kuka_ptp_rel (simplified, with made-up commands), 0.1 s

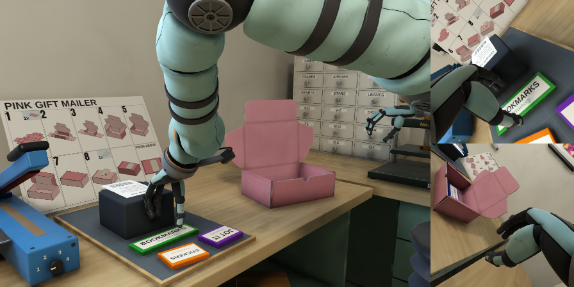R joints 97 94 -106 117 -19 3 102, 525 -249 960, 38 22 -90, 58 70 42, 36, tips 13 15 105, 18 63 106, 4 63 105. L joints 96 103 -119 118 52 -42 95, 456 449 859, 1 0 -100, -95 -30 -1, 58, tips 13 -5 105, 18 -75 106, 3 -75 105. Torso joints 208. Base. Camera -162 688 1118, 86 -48 -17, -49 -87 1

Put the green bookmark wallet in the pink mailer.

R: PTP_REL {A1 0.02, A2 -0.10, A3 -0.02, A4 -0.10, A5 0.01, A6 0.02, A7 0.02}
R: GRIP(35.7)
L: PTP_REL {A1 -1.84, A2 -1.45, A3 0.06, A4 -0.73, A5 -2.95, A6 0.74, A7 2.79}
L: GRIP(61.4)
